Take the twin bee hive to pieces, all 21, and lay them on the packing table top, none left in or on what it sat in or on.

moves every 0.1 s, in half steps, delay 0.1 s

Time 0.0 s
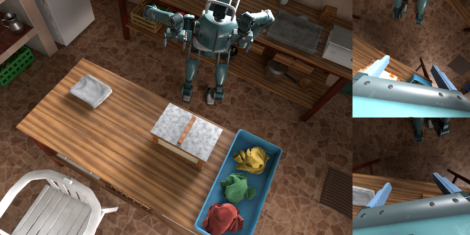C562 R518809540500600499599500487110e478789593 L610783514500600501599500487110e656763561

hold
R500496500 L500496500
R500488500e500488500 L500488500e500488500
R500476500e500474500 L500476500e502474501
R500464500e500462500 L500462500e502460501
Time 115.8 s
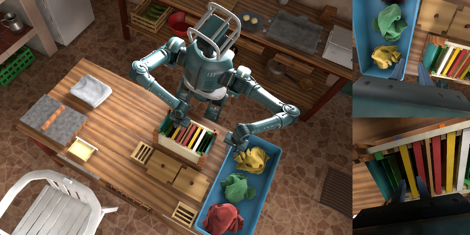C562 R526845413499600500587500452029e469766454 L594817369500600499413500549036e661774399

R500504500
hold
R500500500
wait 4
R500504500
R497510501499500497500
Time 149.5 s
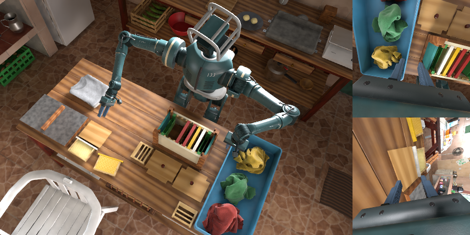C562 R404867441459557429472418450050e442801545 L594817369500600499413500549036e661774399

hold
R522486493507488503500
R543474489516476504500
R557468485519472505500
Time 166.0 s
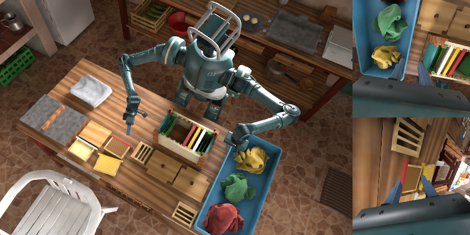C562 R451861412485581443506443418050e441820516 L594817369500600499413500549036e661773399

R536452522519470505500
R537450521519470505500
R535452520519472505500
R538452519520470503500
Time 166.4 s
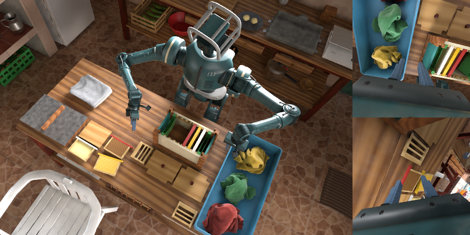C562 R460849417494588454529457415050e439814511 L594817369500600499413500549036e661773399

R540452518520470503500
R548456514518470505500
R558462511518472505496
R571466504519472505500
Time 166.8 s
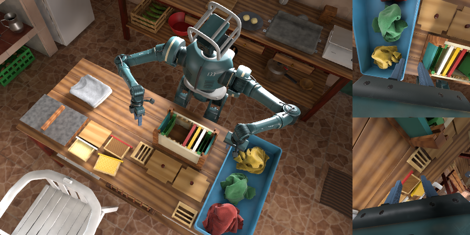C562 R467841420499593464546468417050e439812505 L594817369500600499413500549036e661773399

R583472495518472505494
R593480486516474504500e522484410
R594490483514478503497e523466412
R596494479511482504500e527454414
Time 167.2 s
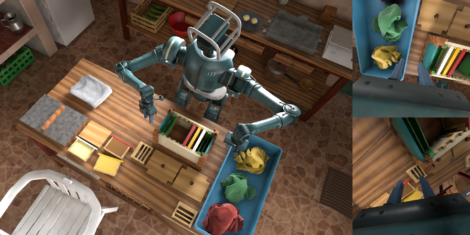C562 R484835419502597476563480425043e442809489 L594817369500600499413500549036e661773399

R595496476509484504496e537460415
R595496476510482502500e545460416
R593498476512482502497e550462419
R591498475510484502500
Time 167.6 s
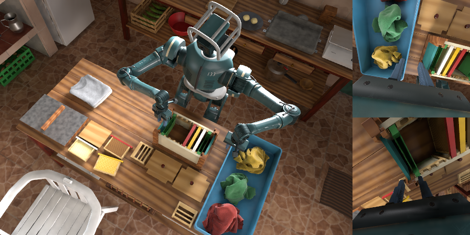C562 R504834415502599484573488433036e449801471 L594817369500600499413500549036e661773399

R591498475510484502496
R591500475510484502500e566466433
R591502475509484504497
R593502476507484503500
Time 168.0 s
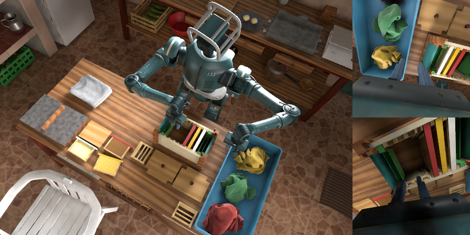C562 R525834408501600493581495442026e466793451 L594817369500600499413500549036e661774399

R592506477508484501500
R567526483506488500500
R540544492504492500500
R516552498
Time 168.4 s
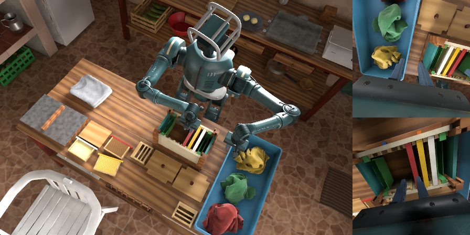C562 R541837404500600499587500450026e479794443 L594817369500600499413500549036e661774399

R504546500500500500503
R501538498
R500528500
R500516500498500499496
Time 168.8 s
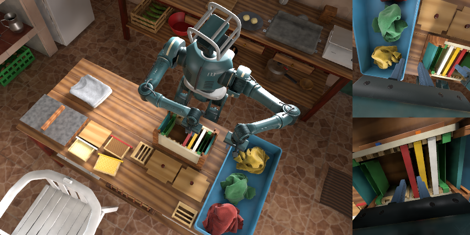C562 R543845404500600500587500451029e479797443 L594817369500600499413500549036e661774399

hold
R498500499500500500500
hold
hold
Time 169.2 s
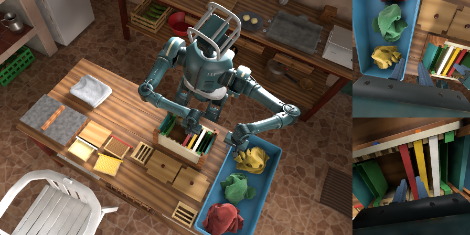C562 R542847404500600499587500451025e479798444 L594817369500600499413500549036e661774399

hold
R500502500
R500508500500498500500
R500512500
R500512500
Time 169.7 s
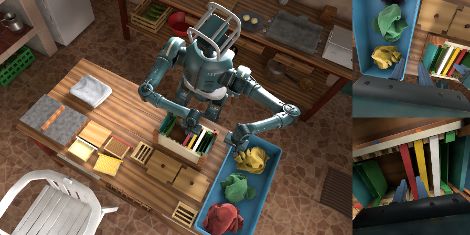C562 R542848404500600499587500451025e479799444 L594817369500600499413500549036e661774399

R500512500
R499512502
R499512502
R500512500
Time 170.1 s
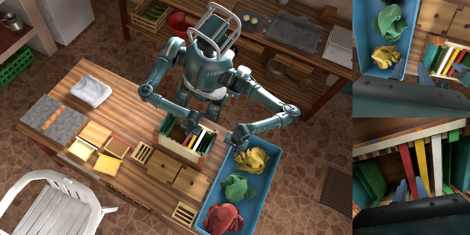C562 R542851404500600499587500451025e479800444 L594817369500600499413500549036e661774399

R500510500
R500510500
R500512500
hold
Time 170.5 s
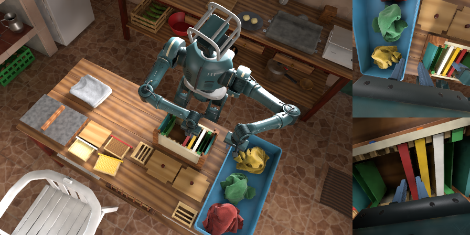C562 R542853404500600499587500452025e479801444 L594817369500600499413500549036e661774399

R500504500
hold
hold
R500500500500500500475
hold
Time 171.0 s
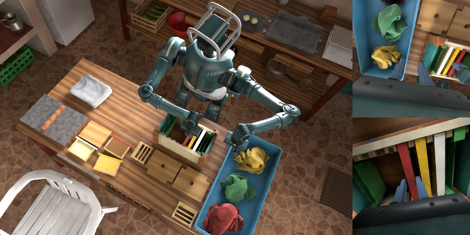C562 R542854404500600499587500452024e479802444 L594817369500600499413500549036e661774399

hold
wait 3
R497494501
R497484501
R497466501
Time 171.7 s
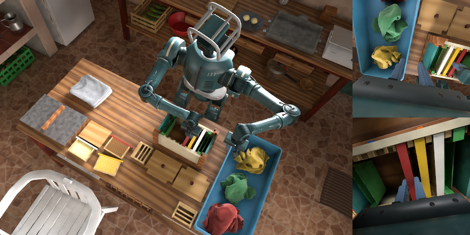C562 R543854404500600499587500452017e479802444 L594817369500600499413500549036e661774399

R497452501
R500438500
R503430499
R503426499
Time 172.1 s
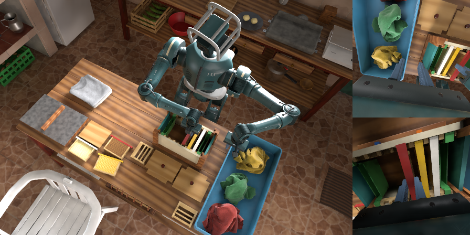C562 R542843404500600499587500451017e479795443 L594817369500600499413500549036e661774399

R502428501
R502428501e505444498
R500428500e504434501
R498428499e502424505
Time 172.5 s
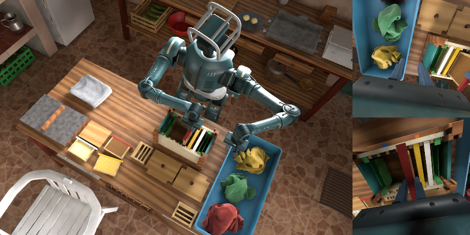C562 R542830404500600499587500451017e480788443 L594817369500600499413500549036e661773399

R492436503
R463454514498506499500e465462523
R433478530494512498500
R414492540493516497500
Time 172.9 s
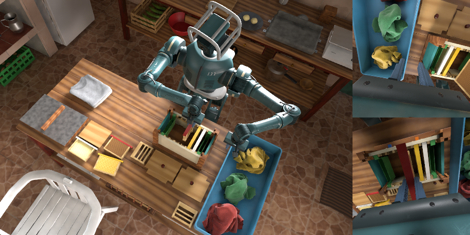C562 R540817405500600499587499450017e477776445 L594818369500600499413500549036e661773399

R413496542493516497500
R411500541494514498500
R410500540493514497500
R410502540493516497500
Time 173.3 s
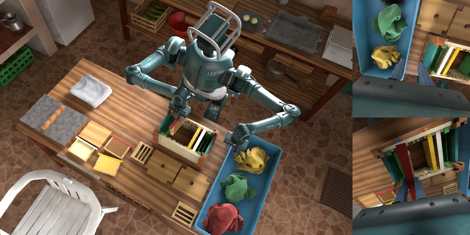C562 R522816414502600493581494441017e460777458 L594817369500600499413500549036e661773399

R412502539494516500500
R411502541494516500500
R410502540492514499500
R408502540493514497500
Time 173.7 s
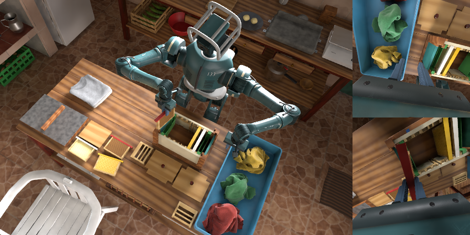C562 R501816423502599486573489432017e443781480 L594817369500600500413500549036e661773399

R408500540493514497500
R408498538493516497500e469510604
R414498534494514500500
R446498522496510500500
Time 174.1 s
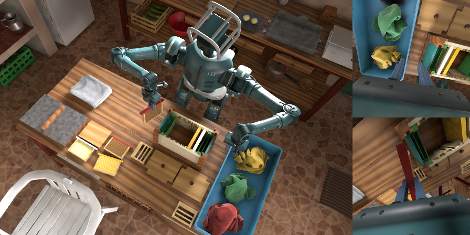C562 R484817431502598481566484427017e437784497 L594817369500600500413500549036e661773399

R479500509
hold
hold
R466498515496506499500
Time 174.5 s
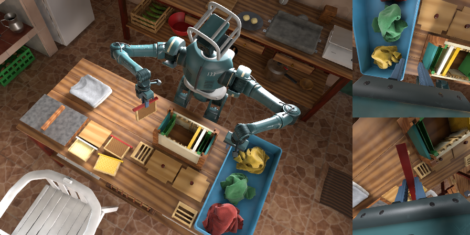C562 R477816434501598479563482424017e436784504 L594817369500600499413500549036e661773399

R430498533493512497500
R409502542491518496500
R410510540491520496500
R412520533488524498500
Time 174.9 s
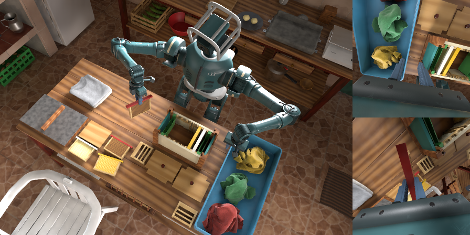C562 R463817440501596473555477420017e435787523 L594817369500600499413500549036e661773399

R418530529486528497500
R429540524484530496500
R437544519482530495500
R448544512482532495500
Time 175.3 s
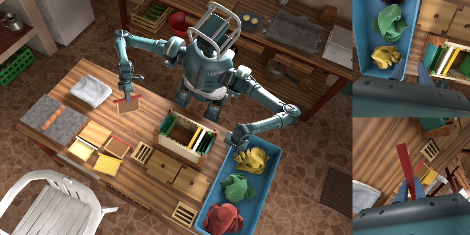C562 R448823445498594465540469414017e438789536 L594817369500600499413500549036e661773399

R451544511484532496500
R455546511484530496500
R455546511482530495500
R453546510482532495500
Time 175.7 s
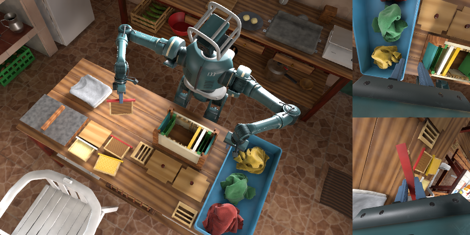C562 R438832448492589455519457412017e443789547 L594817369500600499413500549036e661773399

R451546511484532496500
R450548509484532496500
R450548509482532495500
R451548509482530495500
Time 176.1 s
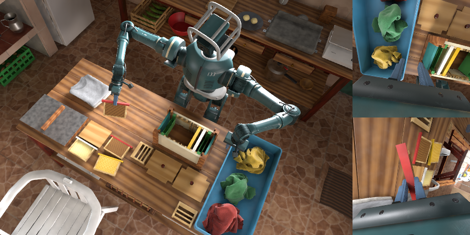C562 R427844450482583447495445416017e446788553 L594817369500600499413500549036e661773399

R451546511483530494500
R451546511483530494500
R453548512484530496500
R459552508486528497500
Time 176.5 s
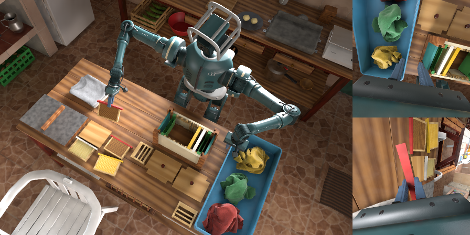C562 R418852452475578442477437426017e446788554 L594817369500600499413500549036e661773399

R463556501488522498500
R474554494493514497500
R487550489
R492542488
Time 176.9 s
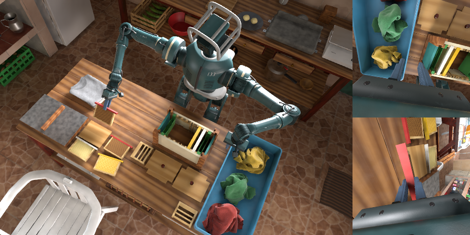C562 R410865452467573441464432436017e444791549 L594817369500600499413500549036e661773399

R494532489
R496518494
hold
hold
